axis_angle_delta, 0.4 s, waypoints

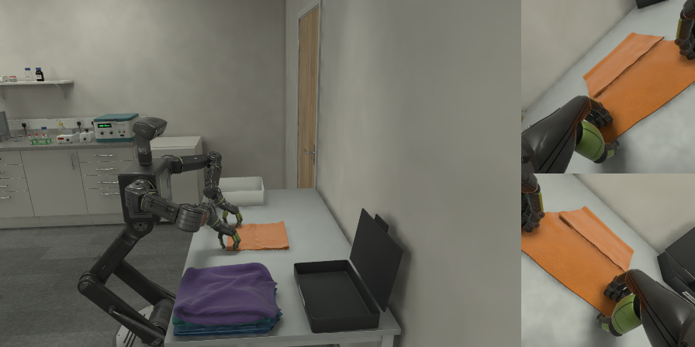R 407 -109 16, 2 0 -100, 100 8 2, 35, tips 15 22 124, 21 71 125, 4 71 125, -13 72 121, -27 74 109. L 410 112 16, 2 0 -100, -100 7 -2, 34, tips 15 -22 124, 21 -71 125, 4 -71 125, -12 -72 121, -27 -74 110. Base. Camera 547 -1640 852, 1 95 -30, 100 -2 -2

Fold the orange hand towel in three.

right position: -0.1 0.0 -0.3; rotation: -0.10 0.99 0.08 0.4; gripper: 2.6; thumb: 0.0 0.5 0.0; index: 0.0 -0.5 0.0; middle: 0.0 -0.4 0.1; ring: 0.0 -0.5 0.0; little: 0.0 -0.5 0.0
left position: -0.1 0.0 -0.3; rotation: 0.15 0.99 0.03 0.3; gripper: 2.6; thumb: 0.0 -0.4 0.0; index: 0.0 0.6 0.0; middle: 0.0 0.4 0.1; ring: 0.0 0.4 0.0; little: 0.0 0.3 0.0
